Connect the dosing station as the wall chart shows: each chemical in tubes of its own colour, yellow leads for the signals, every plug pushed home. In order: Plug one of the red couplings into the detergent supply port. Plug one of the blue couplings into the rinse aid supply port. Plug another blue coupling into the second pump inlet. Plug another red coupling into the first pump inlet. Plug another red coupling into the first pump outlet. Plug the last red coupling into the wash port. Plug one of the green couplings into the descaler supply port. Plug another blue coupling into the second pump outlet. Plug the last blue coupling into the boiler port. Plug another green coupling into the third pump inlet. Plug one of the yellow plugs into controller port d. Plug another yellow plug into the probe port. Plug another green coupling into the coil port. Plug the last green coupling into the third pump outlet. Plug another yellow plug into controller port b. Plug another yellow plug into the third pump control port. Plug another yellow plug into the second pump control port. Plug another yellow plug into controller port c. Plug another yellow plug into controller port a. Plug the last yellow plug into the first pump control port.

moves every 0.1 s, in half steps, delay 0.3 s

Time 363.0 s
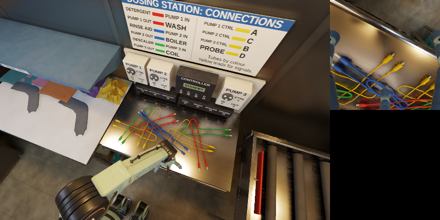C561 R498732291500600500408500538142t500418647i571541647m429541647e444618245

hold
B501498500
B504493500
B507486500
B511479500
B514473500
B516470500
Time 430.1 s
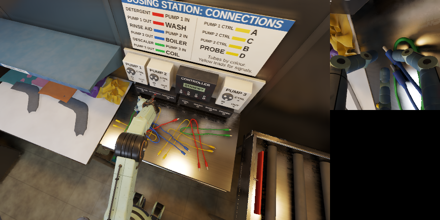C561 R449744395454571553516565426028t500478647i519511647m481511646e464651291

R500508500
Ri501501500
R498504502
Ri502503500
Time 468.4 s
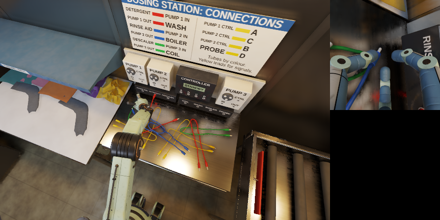C561 R448742404466558574571463561026t500479647i518511646m482511647e460650291

hold
hold
hold
R500506500
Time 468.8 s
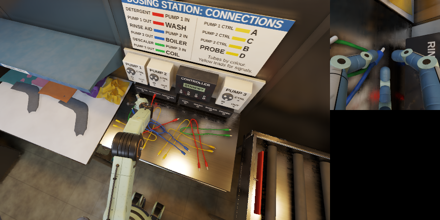C561 R447743403465561571564460566026t500479647i518511646m482511647e461650291

R500512498
R498516498
R498518500498500500500
R498518502
R498514504
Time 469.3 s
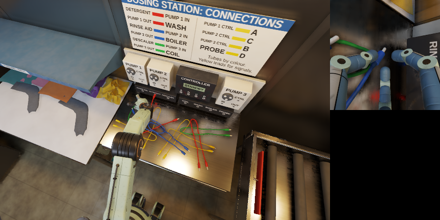C561 R447744403465561571564460566026t500479647i518511646m482511647e461651291

R496508506
R496506506
hold
hold
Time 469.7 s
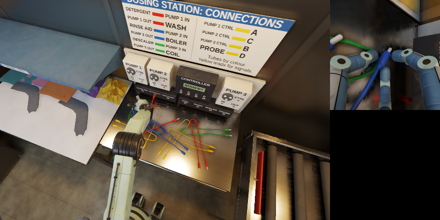C561 R447748403465562570564461566026t500479647i518511646m482511647e461653293

hold
R500504502t500504500i496498500m504497500
hold
R500504502i496498500m504497500
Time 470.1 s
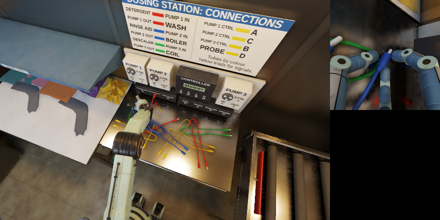C561 R446748404464562570564461566025t500480646i518511646m482511647e461654293

R500504502i498499500m502499500
R500504502t500503499i496497498m505497498
R500506502t500506498i492495496m509495495
R500506502
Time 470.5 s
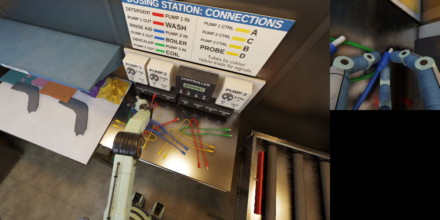C561 R446749404464562570564461566018t500483646i514509646m485509647e460654293

hold
hold
hold
hold
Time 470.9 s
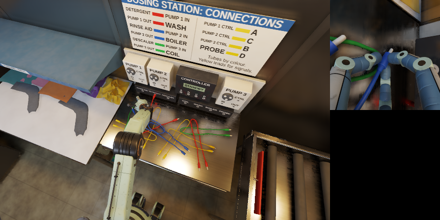C561 R446749404465562570564461566012t500486645i511507645m487508646e461655294

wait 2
R500498500
R498492500
R498486502
R500482502
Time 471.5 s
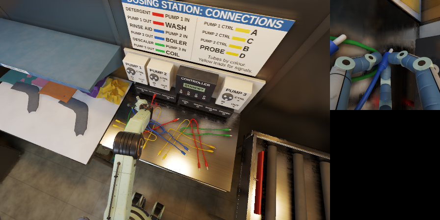C561 R446749404465562570564461566012t500486645i511507645m488508646e460655294

R500478502
R500476500
R500478500
R500482500
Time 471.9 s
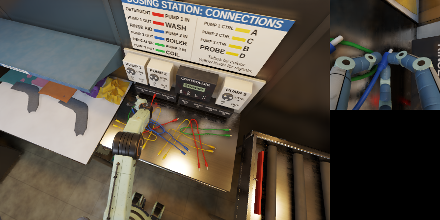C561 R446747404465562570564461566012t500486646i511506645m488508646e460653293

hold
hold
R500500500
hold
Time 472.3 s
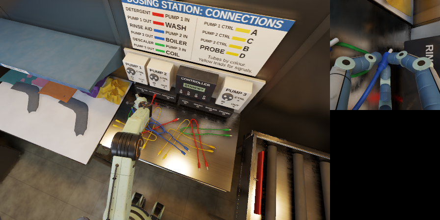C561 R446742404465562570564461566012t500486646i511506645m487508646e460651291

Ri496498498m506496497
Rt500503499i498499499m505497498
hold
hold
Rm505496498
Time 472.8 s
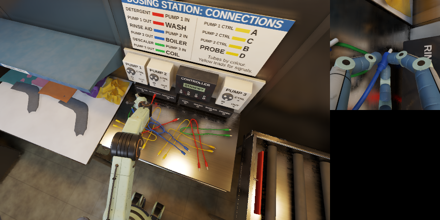C561 R446742404465562570564461566012t500486646i511506645m487508646e460650291

hold
hold
hold
hold
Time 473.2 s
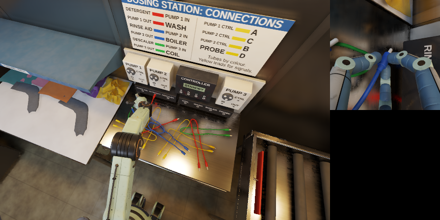C561 R446742404465562570564461566012t500485646i511506645m487508646e460650291

hold
hold
hold
hold
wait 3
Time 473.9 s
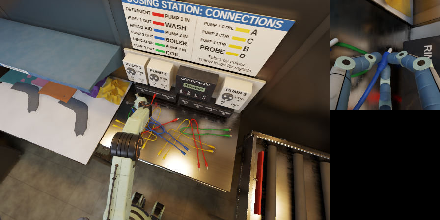C561 R446742404465562570564461566012t500485646i511506645m488508646e460650291

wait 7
R500496500502506504500
R502494498503510508500
R504492498505514510500
R504490500507518513500
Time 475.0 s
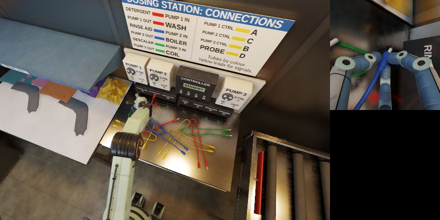C561 R446742404465561571564461566012t500485646i511506645m488508646e460650291

R502490500507522515500
R504490500509524517500
R506490503509526515500
R506492504507528513500
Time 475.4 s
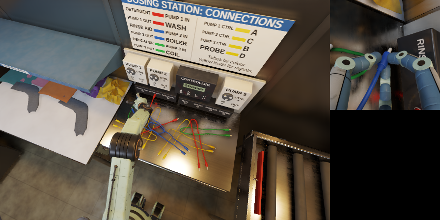C561 R447739404469555577575465556012t500485646i511506645m488508646e460648290

R504494504505528510500
R502494504505530508500i499499500m505495497
R502494504503530508500
R502496504501528506500t500504498i498499499m506495496
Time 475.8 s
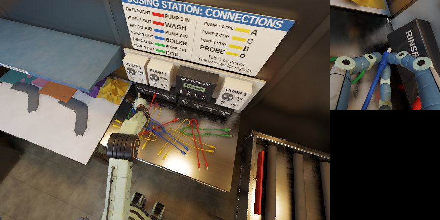C561 R448737405479548585588471538012t500485646i511506645m488508646e458647289

R504496504501530506500m505495497
R501496506501530506500i497499499m506495496
R501498506499528506500t500505498i496498499m506494496
R501500506499526508500t500504498i497499499
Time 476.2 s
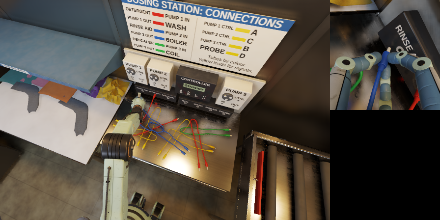C561 R449736406495545589595476517012t500485646i511506645m488508646e453646289

R501500506499522506500i498499499m504495497
R501500506497518506500t500503498
R500500504497514506500t500503499i499499499
R500500502500510504500i497499499m505496498
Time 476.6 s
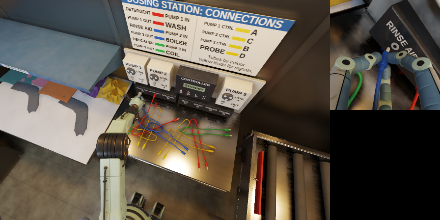C561 R450736407510546588598481498011t500485646i511506645m488508646e448646290

hold
R500500500500502500500
hold
hold
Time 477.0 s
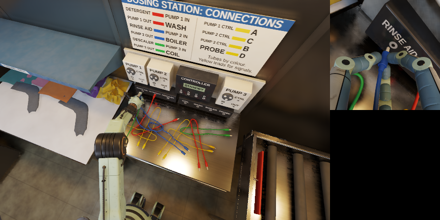C561 R450736408517547587598484490012t500485646i511506645m488508646e446647290

hold
hold
hold
hold
hold
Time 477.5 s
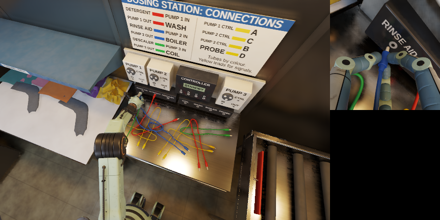C561 R450736408517547587598484489012t500485646i511506645m488508647e446647290

hold
hold
hold
hold
R499500506502510498500
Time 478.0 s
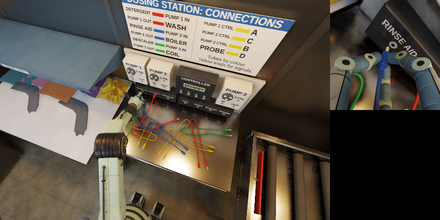C561 R450736408517547587598484489012t500485646i511506645m488508647e446647290

R501502508506520497500
R499504508508524497500t500505498i496498498m506496497
R499502508506524499500
R500502504504516498500
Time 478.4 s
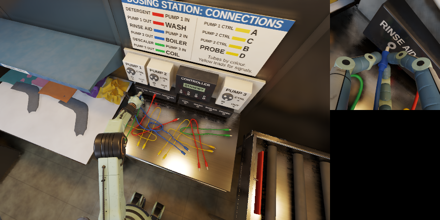C561 R450736409522546586597484484012t500485646i511506645m488508647e445648291

hold
hold
hold
hold
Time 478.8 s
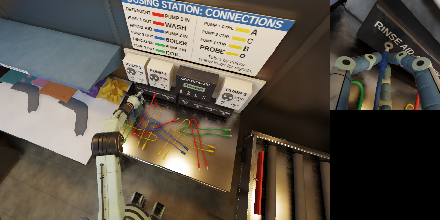C561 R451736410534542584594483470011t500486646i510506645m488508647e441652293

hold
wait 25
R500500502500502500500
hold
R499502506
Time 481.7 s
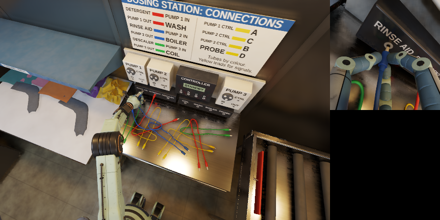C561 R451736410534542584594483470011t500486646i510506645m488508647e440652293

R501500508
R503500508
R505500508
R503500510
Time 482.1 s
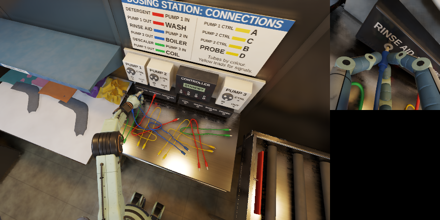C561 R451736411535541584594483470011t500486646i510506645m488508647e440653294

R503498510
hold
R501500506t500505498i496497498m507495496
Rt500506498i495497498m508494496
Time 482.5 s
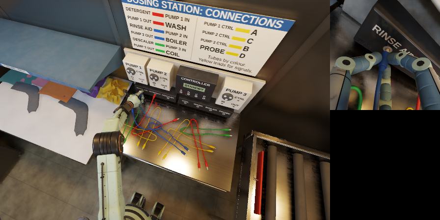C561 R451736413535542584594483470011t500486646i510506645m488508647e440654294

hold
Rt500509496i491495495m512492493
Rt500518490i480488486m523485484
Rt500528482i469482473m534479470
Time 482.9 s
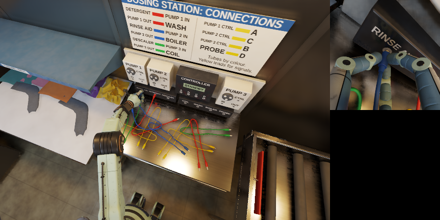C561 R452736413535542584594483470011t500486646i510506645m488508647e441655294

Rt500529480i468481470m535478467
Rt500529480m535478467
hold
hold
hold
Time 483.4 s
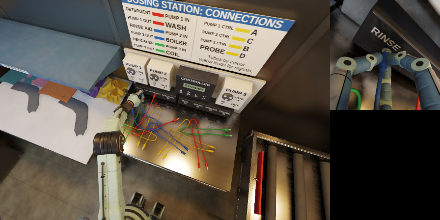C561 R452736413535541584594483469008t500487645i509505644m490508646e441655294

R502502502500500500500
R502502504
R503502508
R503504512
R505504516
R507504517
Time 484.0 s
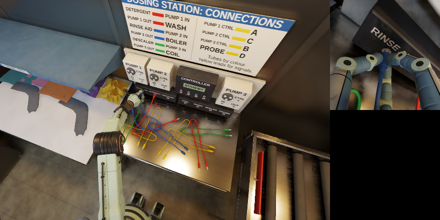C561 R452736413535541584594483469008t500488645i509506644m490509646e441655295

R508504519
R508504521
R508502521
hold
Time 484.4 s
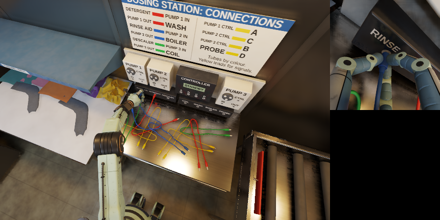C561 R452736414535541584594483469008t500488645i508506644m490509646e441656295

hold
R505502510t500524485i474484478m530480474
R504502504t500518490i480487485m524484482
R502502502t500512494i487491492m517487489
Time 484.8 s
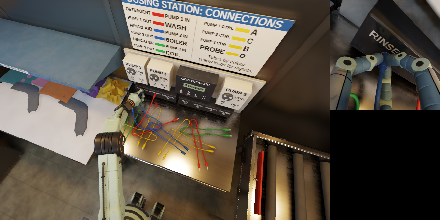C561 R452736415535541584594483469008t500488645i508506644m489509646e441657295

R502502500t500509496i490493495m513490492
R500502500t500508497i492495496m510491494
R500502498t500506497i494496497m508492495
Rt500506498i495497498m507493496
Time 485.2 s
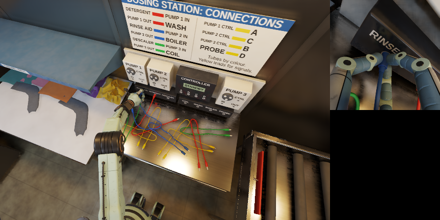C561 R452736415535541584594483470008t500487645i509506644m490509646e441656295

Rt500505498i496498498m506494496
R498500500i497498498
Rt500505498i497498499m505495497
hold
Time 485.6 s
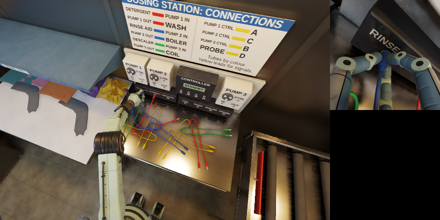C561 R452736415535541584594483469010t500486646i510505645m489509647e441656295

R498494498t500502499i499500500m502496498
R496488496t500497500i504503501m497499499
R493480489t500494500i508504501m494501499
R489474483500496500500t500494500i508504501m495501499
R490474481500490498500m497500499
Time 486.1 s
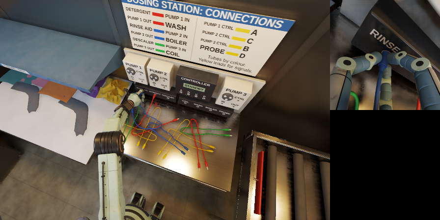C561 R452736415535541584594483470011t500485647i510506646m488509647e441655295

R492482479498484496500
R490488475497476494500
R487490469495472494500m501500500
R483492460493472493500m501500500
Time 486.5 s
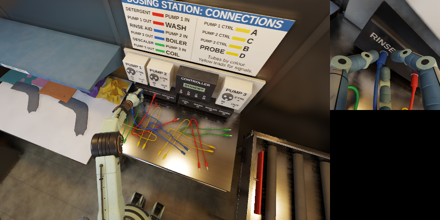C561 R450731412532541585595482473025t500479647i517510646m482510647e441650292

R482496456491470493500
R482502454488470495500
R482506454486470495500
R482512454485470493500
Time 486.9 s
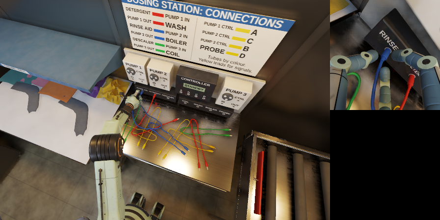C561 R447729405517543589597477492026t500479647i518510647m482511646e444642287

R484516454485472493500
R486520457485474491500
R486524457483474489500
R489524465485476487500
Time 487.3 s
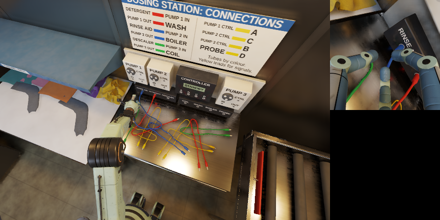C561 R442730394500551586595472517026t500479647i518510647m482511646e448635281

R490526473485478487500
R492528479487482487500
R493526487491486487500
R495522494493492491500
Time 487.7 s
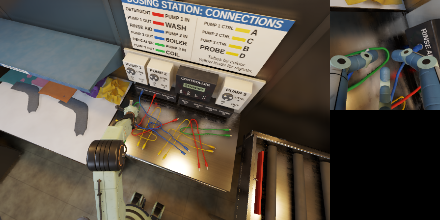C561 R439735385489561579587467538026t500479647i518510647m482511646e450632278

R496518496
R498510498498498500500
hold
R500500500
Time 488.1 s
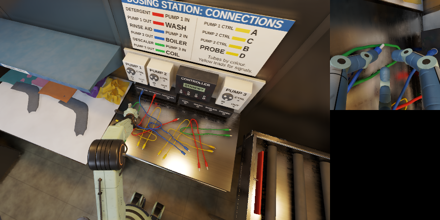C561 R437741382486568572579463549026t500479647i518510647m482511646e450633279

hold
R500502500
R502510500500498500500
R502520500
R502524500500498500500
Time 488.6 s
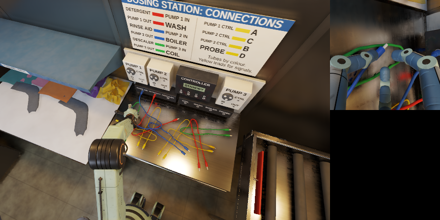C561 R437742381486568572579464550026t500479647i518510647m482511646e450633280

R502522500
R500518502
R498514504
R494508505
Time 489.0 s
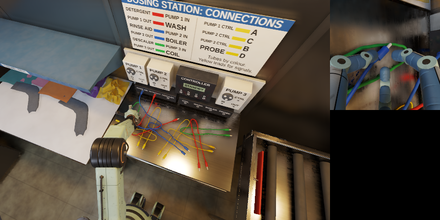C561 R437746381485568572578464551026t500479647i518510647m482511646e450635282

R491506507
R491504509m498499500
R493504511
R495504510t500497501m498498501
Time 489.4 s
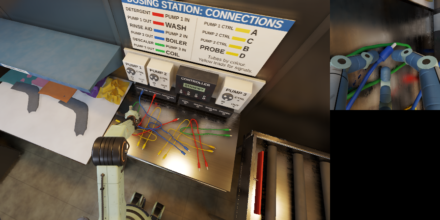C561 R437749382485568572578464551024t500480646i518510647m483511646e450637283

hold
R500504502m497499501
Rt500497502m497499501
hold
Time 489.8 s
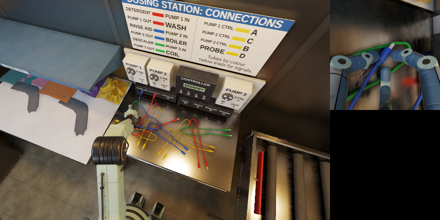C561 R436749384485568572578464551024t500481646i518510647m483511646e449638284

Rt500497502
hold
Rt500496501
Rt500499501i498499500m499498500
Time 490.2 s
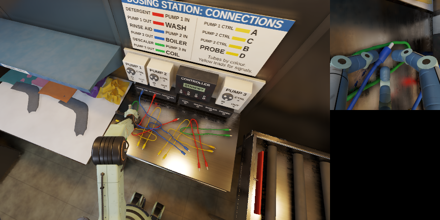C561 R436748384485568572578464551025t500480647i518510647m483510647e449638284

R500506504500494500500t500500501m500499500
R499508508500484500500m500499500
R499508510500480500500
R501506510500480500500t500499500
